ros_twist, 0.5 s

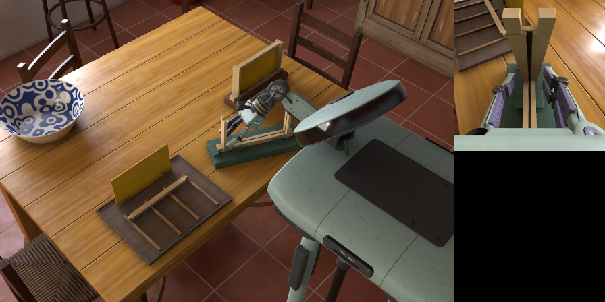R 657 -165 85, 33 63 -71, 88 -47 -1, 51. Camera -221 766 1406, 47 -49 -74, -72 -70 1

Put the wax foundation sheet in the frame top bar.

twist: {linear: {x: -0.016, y: -0.042, z: 0.044}, angular: {x: -0.04, y: 0.01, z: 0.02}}
gripper: {position: 0.051}
